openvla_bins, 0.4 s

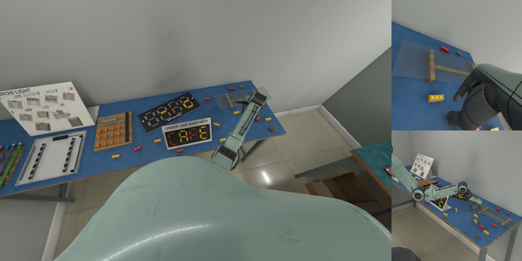R 336 -141 919, 0 51 86, 35 -81 48, 13, tips 19 34 149, 21 78 150, 8 53 89, -13 48 80. Base. Camera 799, 0 -51 -86

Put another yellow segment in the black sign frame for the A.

155 151 150 128 128 128 28 128 128 128 128 128 128 128 128 128 128 128 128 128 128 128
